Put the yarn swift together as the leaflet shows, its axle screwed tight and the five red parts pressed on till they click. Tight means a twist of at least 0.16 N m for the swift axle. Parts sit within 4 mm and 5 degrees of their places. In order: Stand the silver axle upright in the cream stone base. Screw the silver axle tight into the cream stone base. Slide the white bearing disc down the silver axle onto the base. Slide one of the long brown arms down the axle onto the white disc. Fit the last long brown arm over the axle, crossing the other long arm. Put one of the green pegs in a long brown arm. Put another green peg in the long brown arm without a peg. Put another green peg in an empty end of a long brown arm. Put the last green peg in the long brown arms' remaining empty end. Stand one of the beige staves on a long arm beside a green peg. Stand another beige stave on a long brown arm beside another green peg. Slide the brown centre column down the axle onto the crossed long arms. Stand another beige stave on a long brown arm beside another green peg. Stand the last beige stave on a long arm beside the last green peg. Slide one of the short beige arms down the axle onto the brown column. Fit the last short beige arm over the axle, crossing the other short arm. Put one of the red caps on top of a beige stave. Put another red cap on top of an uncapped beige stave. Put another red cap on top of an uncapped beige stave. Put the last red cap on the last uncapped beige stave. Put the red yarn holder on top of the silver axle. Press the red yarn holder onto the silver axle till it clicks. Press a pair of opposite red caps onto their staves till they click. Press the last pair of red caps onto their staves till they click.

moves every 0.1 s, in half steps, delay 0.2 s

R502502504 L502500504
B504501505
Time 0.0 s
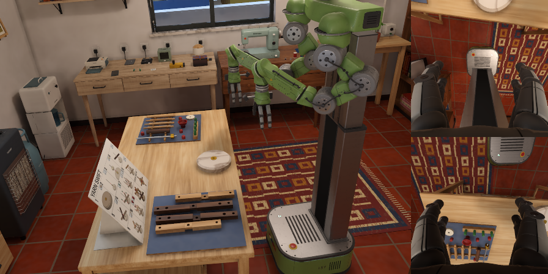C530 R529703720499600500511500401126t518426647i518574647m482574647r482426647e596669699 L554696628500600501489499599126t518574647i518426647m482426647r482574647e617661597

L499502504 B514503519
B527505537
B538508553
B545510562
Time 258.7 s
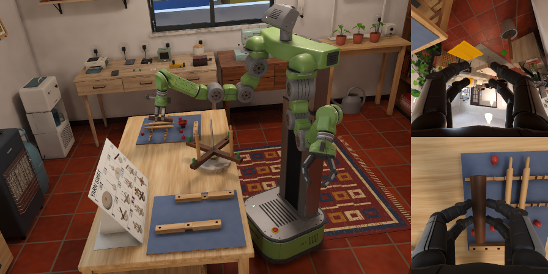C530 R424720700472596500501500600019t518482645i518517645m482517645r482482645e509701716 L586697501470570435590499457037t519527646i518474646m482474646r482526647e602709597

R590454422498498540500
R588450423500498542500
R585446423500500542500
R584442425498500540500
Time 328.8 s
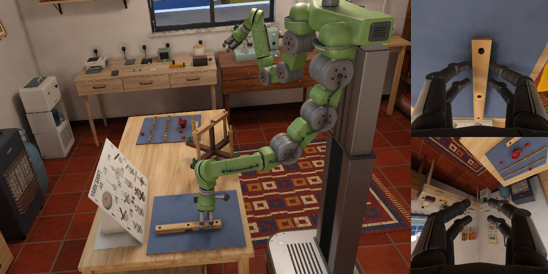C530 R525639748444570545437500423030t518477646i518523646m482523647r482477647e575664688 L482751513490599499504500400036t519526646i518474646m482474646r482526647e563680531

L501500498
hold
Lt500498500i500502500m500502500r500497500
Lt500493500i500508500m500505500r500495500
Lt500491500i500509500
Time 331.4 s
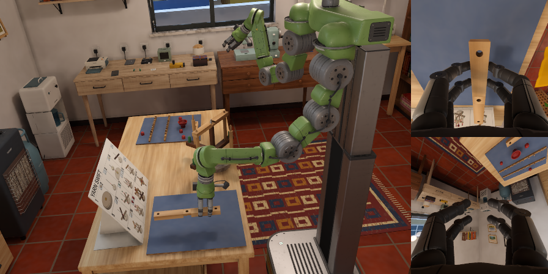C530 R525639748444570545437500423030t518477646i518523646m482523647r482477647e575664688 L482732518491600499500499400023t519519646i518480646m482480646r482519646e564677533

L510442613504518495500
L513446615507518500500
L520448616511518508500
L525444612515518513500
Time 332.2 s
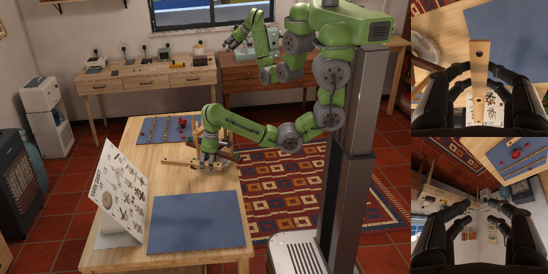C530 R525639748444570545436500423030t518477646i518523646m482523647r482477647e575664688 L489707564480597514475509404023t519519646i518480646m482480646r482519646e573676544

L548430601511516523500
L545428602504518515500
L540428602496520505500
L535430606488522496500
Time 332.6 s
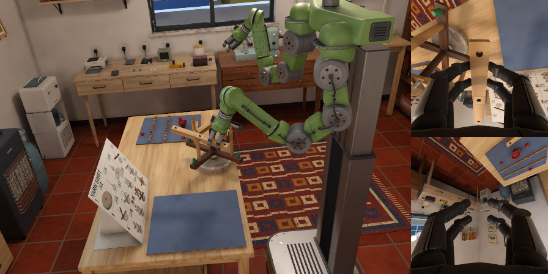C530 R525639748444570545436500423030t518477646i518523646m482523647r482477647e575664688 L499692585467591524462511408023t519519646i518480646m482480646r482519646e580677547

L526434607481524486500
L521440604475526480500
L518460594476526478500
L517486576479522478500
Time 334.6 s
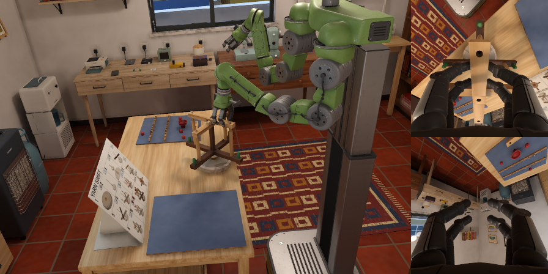C530 R525639748444570545437500423030t518477646i518523646m482523647r482477647e575664688 L507693619492599507438500422023t519519646i518480646m482480646r482519646e568657567

L502500497
L504502498
L504502501
hold
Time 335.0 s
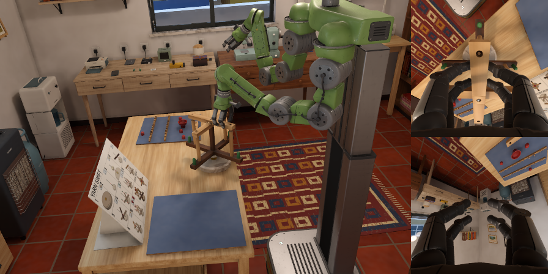C530 R525639748444570545437500423030t518477646i518523646m482523647r482477647e575664688 L507694618492599507438500422023t519519646i518480646m482480646r482519646e568658567

L502500501
L498498499
L498498496
L499500494
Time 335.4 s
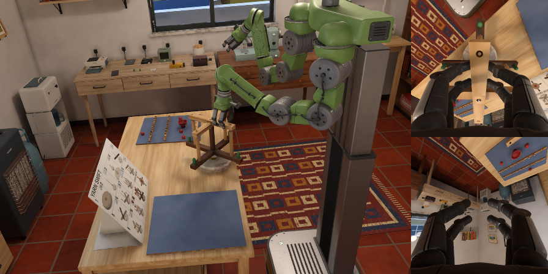C530 R525639748444570545437500423030t518477646i518523646m482523647r482477647e575664688 L507695619492599507438500422023t519519646i518480646m482480646r482519646e568658568

L502500494
L504500495
L505500496
L507500497
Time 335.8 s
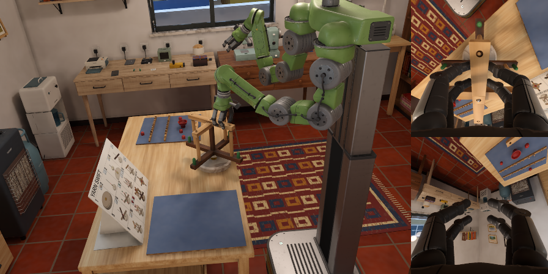C530 R525639748444570545437500423030t518477646i518523646m482523647r482477647e575664688 L507695618492599507438500422023t519519646i518480646m482480646r482519646e568658567

L506500499
L504500501
L503500500
L500500497
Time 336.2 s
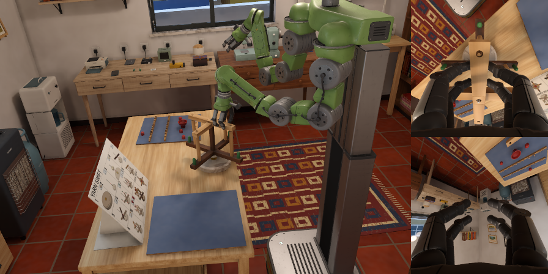C530 R525639748444570545437500423030t518477646i518523646m482523647r482477647e575664688 L507695619491599507438500422023t519519646i518480646m482480646r482519646e568658567

hold
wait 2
L502496497
L502494497498500499500
hold
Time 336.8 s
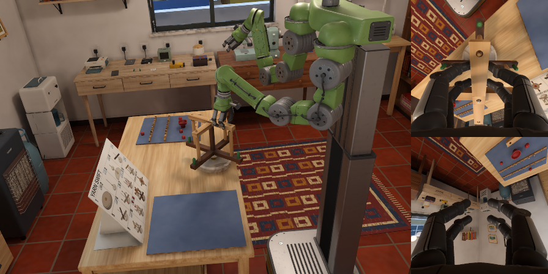C530 R525639748444570545437500423030t518477646i518523646m482523647r482477647e575664688 L507695619491599507438500422023t519519646i518480646m482480646r482519646e568658567

L503496500500498500500
L506500499
L506500499500498500500
L504500501
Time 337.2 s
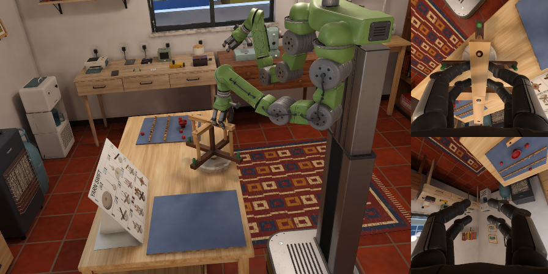C530 R525639748444570545437500423030t518477646i518523646m482523647r482477647e575664688 L507695619492599507438500421023t519519646i518480646m482480646r482519646e568658568

hold
L501502498500502500500
hold
L500502497500504500500
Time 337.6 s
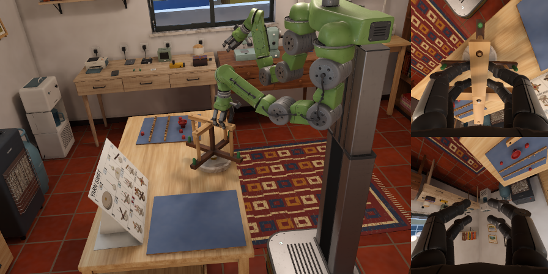C530 R525639748444570545437500423030t518477646i518523646m482523647r482477647e575664688 L507695619492599506439500421023t519519646i518480646m482480646r482519646e568658568

L499498494
L500500493502504501500
hold
L504500495
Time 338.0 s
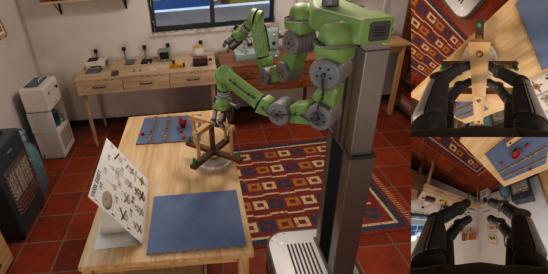C530 R525639748444570545437500423030t518477646i518523646m482523647r482477647e575664688 L506696619492600506437500422023t519519646i518480646m482480646r482519646e568658568

L504500498
L504500501500498500500
L503500502
L503498500500498500500t499475488i501538479m501535482r501466483
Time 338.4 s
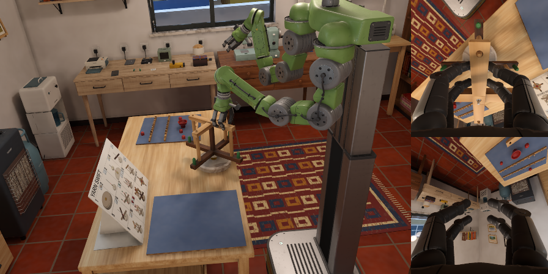C530 R525639748444570545437500423030t518477646i518523646m482523647r482477647e575664688 L507696618492599507436500423023t519519646i518480646m482480646r482519646e568659567

hold
hold
hold
hold
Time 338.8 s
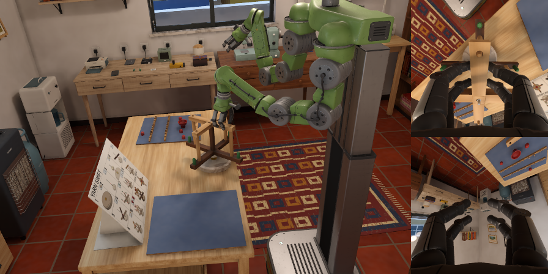C530 R525639748444570545437500423030t518477646i518523646m482523647r482477647e575664688 L507696619492600506437500422023t518519646i518480646m482480646r482519646e568658568

hold
hold
hold
L502502497
L502508497
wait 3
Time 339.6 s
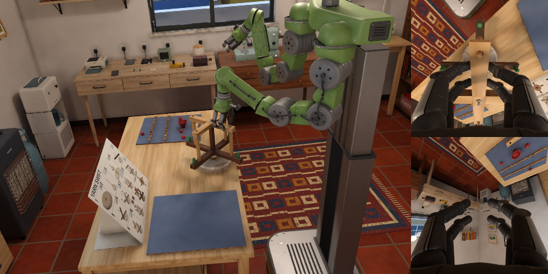C530 R525639748444570545437500423030t518477646i518523646m482523647r482477647e575664688 L507698619492599507437500422023t518519646i518480646m482480646r482519646e568659567

Lt500480491i500530485m500528487r500473488
Lt500493498i500511497m500510497r500490497
Lt500501500i500499500m500499500r500501500
Lt500501500i500499500m500499500r500501500
Lt500501500i500499500m500499500r500501500
L501500498t500502500i500499500m500499500r500501500
Lt500503500i500497500m500497500r500503500
hold
Lr500503500
Lt500501500
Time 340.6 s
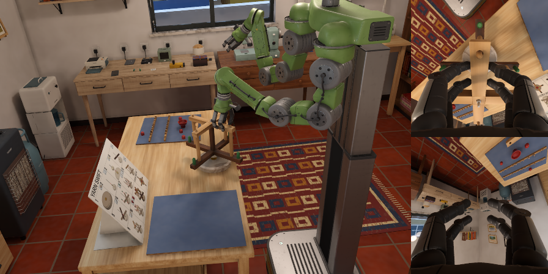C530 R525639748444570545437500423030t518477646i518523646m482523647r482477647e575664688 L507698619492599507437500422034t518524646i518475647m482475646r482525646e568659567

L504494498t500502500i500499500m500499500
L504476498r500501500
L502456497
L498442489502496501500
L496442475500494503500
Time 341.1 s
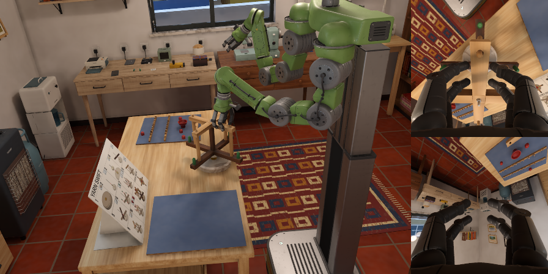C530 R525639748444570545437500423030t518477646i518523646m482523647r482477647e575664688 L507695619492599507437500422036t518526646i518474647m482474646r482526646e568657568

L488454442500490503500
L479468409502488504500
L474486383502486504500
R504496495 L471500369502486504500e516508443
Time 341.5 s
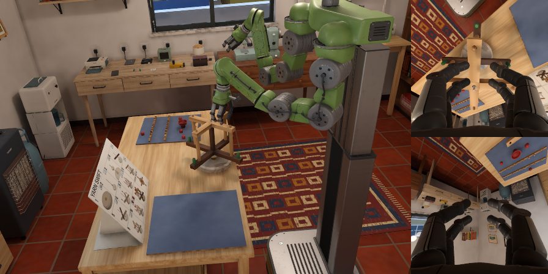C530 R525639748444570545437499423030t518477646i518523646m482523647r482477647e575664688 L504684611490599507442500419037t518526646i518474647m482474646r482526646e568653563

L474512365502486504500e518512444
L475514364501486506500e516516450
L476512365499484504500e515516454
L478508363499482504500e512510457
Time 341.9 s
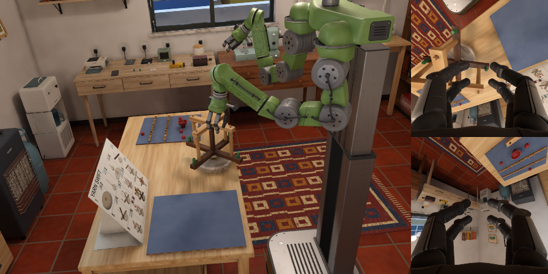C530 R525639748444570545437500423030t518477646i518523646m482523647r482477647e575664688 L498685581485599509451500413037t518526646i518474647m482474646r482526646e572656551

L480504360501482506500e512508459
L486502355500480507500
L495498353498478506500
L503492355498478506500
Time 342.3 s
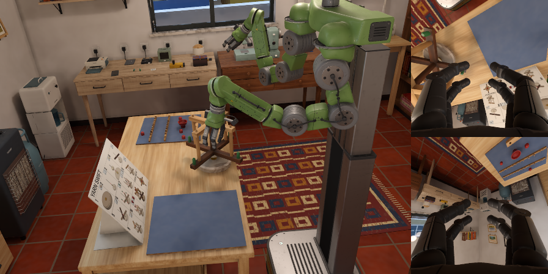C530 R525639748444570545437499423030t518477646i518523646m482523647r482477647e575664688 L493686556481598508461500408037t518526646i518474647m482474646r482526646e575658542

L508486358497476508500
L512480363497474510500
L517474367497472510500
L524468367495470511500
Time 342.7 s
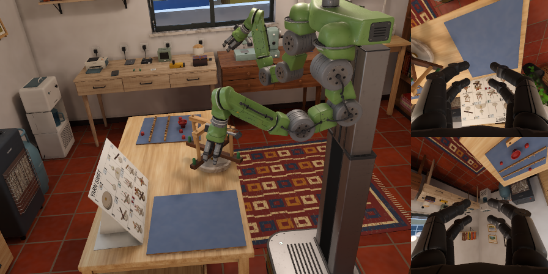C530 R525639748444570545437500423030t518477646i518523646m482523647r482477647e575664688 L494683523474596504479498402037t518526646i518474647m482474646r482526646e577659535

L530460369493470513500
L538456372494468515500
L546452378494466515500
L554448381493464517500
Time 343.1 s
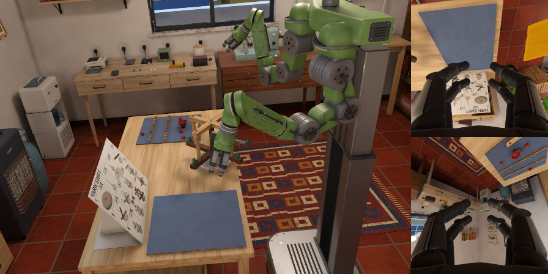C530 R525639748444570545437500423030t518477646i518523646m482523647r482477647e575664688 L499675496465594495500494400037t518526646i518474647m482474646r482526646e579659528

L561444388493464520500
L564442393492464521500
L569442397492464521500
L570442395492464521500
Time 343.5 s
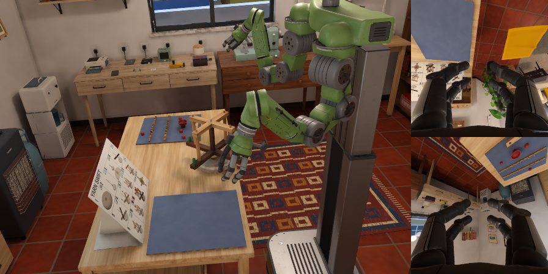C530 R525639748444570545437500423030t518477646i518523646m482523647r482477647e575664688 L509666475457589483523493403037t518526646i518474647m482474646r482526646e583659523

L569444394492464521500
L565444392491464523500
L562446390492468521500
L559446390495470521500
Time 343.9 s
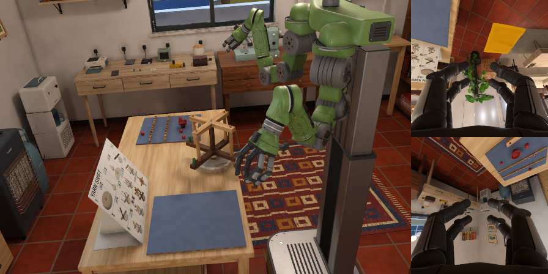C530 R525639748444570545437499423030t518477646i518523646m482523647r482477647e575664688 L523653453450580467548494412037t518526646i518474647m482474646r482526646e585660516

L554454391496476516500
L545462399495482514500
L532474422497488508500
L519484447498492503500
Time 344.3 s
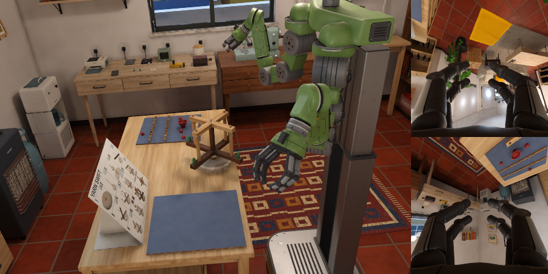C530 R525639748444570545437500423030t518477646i518523646m482523647r482477647e575664688 L534643430447572454564498423037t518526646i518474647m482474646r482526646e587657503

L508492471
L503498492499498502500
hold
hold
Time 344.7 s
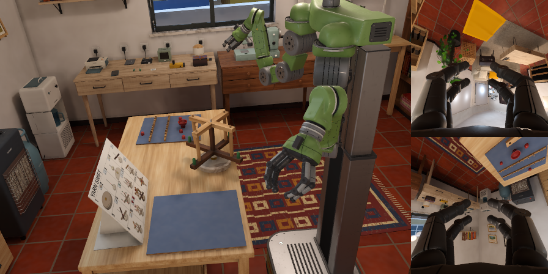C530 R525639747444570545437500423030t518477646i518523646m482523647r482477647e575664688 L538640420448570451568499427037t518526646i518474647m482474646r482526646e587655498

hold
hold
hold
hold
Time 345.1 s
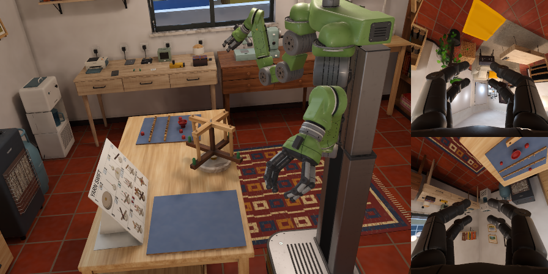C530 R525639748444570545437500423030t518477646i518523646m482523647r482477647e575665688 L538640421447569451568500427037t518526646i518474647m482474646r482526646e587655499

L502500501
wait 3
B501497500
B503490500
B506479500
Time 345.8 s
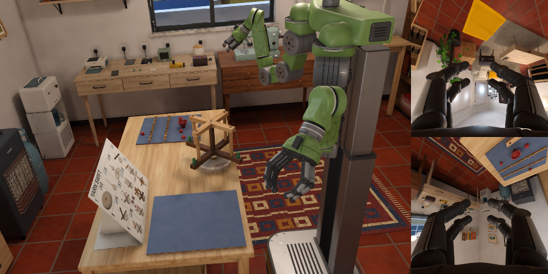C530 R525639748444570545437500423030t518477646i518523646m482523647r482477647e575665689 L537640421447569451568500427037t518526646i518474647m482474646r482526646e587655499

B509468501
B512457501
B514449501
B516444500
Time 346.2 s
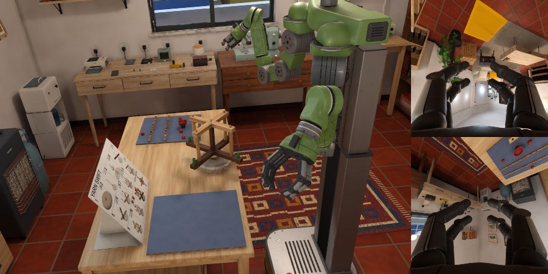C530 R522638758444569546437500423030t518477646i518523646m482523647r482477647e571665701 L534641432447570451568500427037t518526646i518474647m482474646r482526646e583655511

B517441500
B517440501
B517441501
B516445501
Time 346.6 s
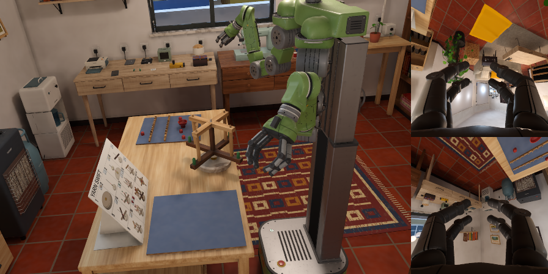C530 R513639784444570545437499423030t518477646i518523646m482523647r482477647e563665724 L526640457448569451568499427037t518526646i518474647m482474646r482526646e575655535

B513449498
B511456502
B509467501
B507478500
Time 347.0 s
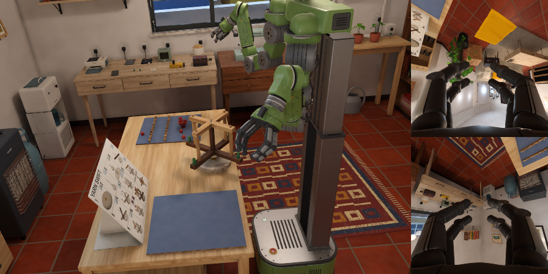C530 R506636799444569546437501422030t518477646i518523646m482523647r482477647e556665746 L520642473448570451569500427037t518526646i518474647m482474646r482526646e569656557

hold
R507498490
hold
hold
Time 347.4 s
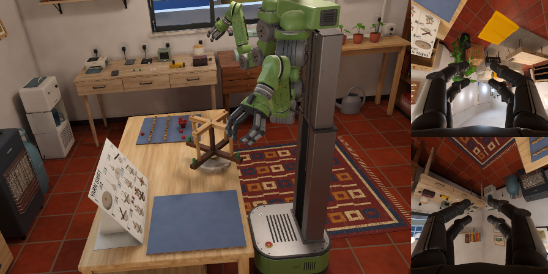C530 R504640813444570544437499422030t518477646i518523646m482523647r482477647e555665752 L517638486448569450568499427037t518526646i518474647m482474646r482526646e567656563

hold
hold
hold
hold
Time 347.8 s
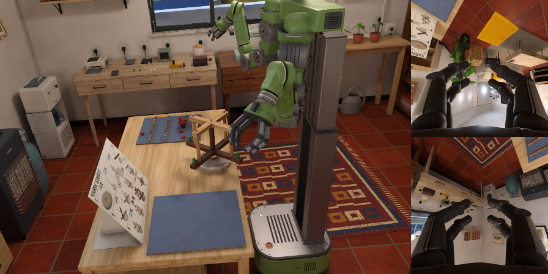C530 R505637806444569546437500422030t518477646i518523646m482523647r482477647e555665752 L519641479448570451568500427037t518526646i518474647m482474646r482526646e567656563

R501506506
hold
hold
R489518492t500497500i500503500m500503500r500498499 L503502502
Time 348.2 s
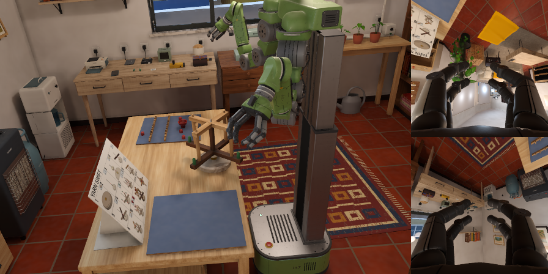C530 R504639810444570545437499422030t518477646i518523646m482523647r482477647e555665752 L518640483448569450568499427037t518526646i518474647m482474646r482526646e567656563

R475540490
R459564478497500498500t500498500r500498500
R445578463496498495500 L500496510
R435588450496498495500
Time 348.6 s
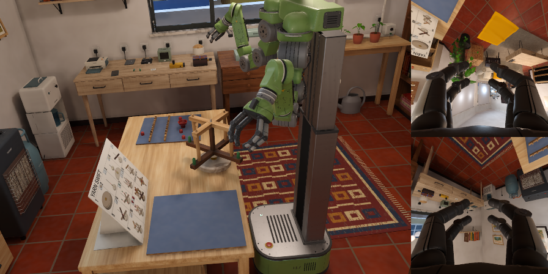C530 R501642806444569545437500422035t518474646i518525646m482525647r482475646e553669747 L518640482448569451568500427037t518526646i518474647m482474646r482526646e567656563

R430588447496498495500
R427590447495498494500
R427594450495498494500
R427598450495496494500
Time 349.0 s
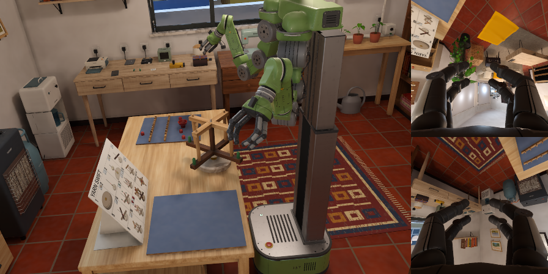C530 R487660795446573542438500422035t518474646i518526646m482526647r482474647e549678735 L518640482448569451568500427037t518526646i518474647m482474646r482526646e567655563

R427598447495496494500
R427596447495498494500
R429596449495498494500
R427594447495498494500
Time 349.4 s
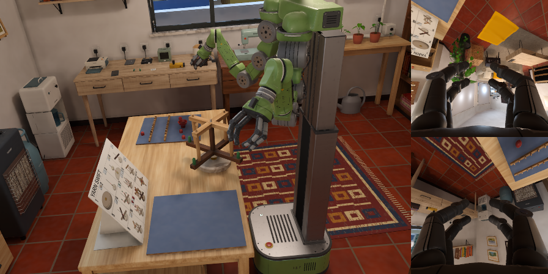C530 R470682782450578538439500421035t518474646i518526646m482526647r482474647e548682725 L518640482448569451568500427037t518526646i518474647m482474646r482526646e567655563

R425592446495496494500
R424592445495496494500
R427590447495498496500
R432584451495498496500
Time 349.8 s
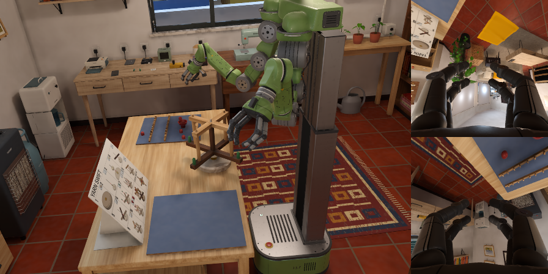C530 R456699772454582534440500420035t518474646i518526646m482526647r482474647e544683719 L518640482448569451568500427037t518526646i518474647m482474646r482526646e567655563

R440576457497498498500
R455558467498498499500
R472540477
R485520489
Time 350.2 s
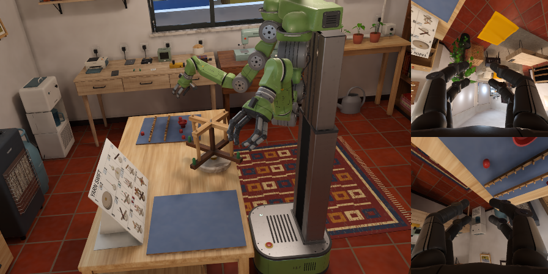C530 R442716761456584532441500419035t518474646i518526646m482526647r482474647e539682716 L518640482448569451568500427037t518526646i518474647m482474646r482526646e567655563

hold
hold
hold
R500504503498500499500 L502502504
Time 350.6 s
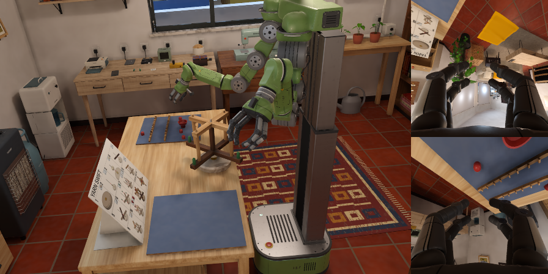C530 R440719759456584532441500419035t518474646i518526646m482526647r482474647e538682716 L518640482448569451568500427037t518526646i518474647m482474646r482526646e567655563

R500512503e501512488 L502510504e498508482
R500526503e501528488 L502524504e498522482
R500542503e504544488 L502540504e500538483
R500554503e504550488 L502552504e501548486
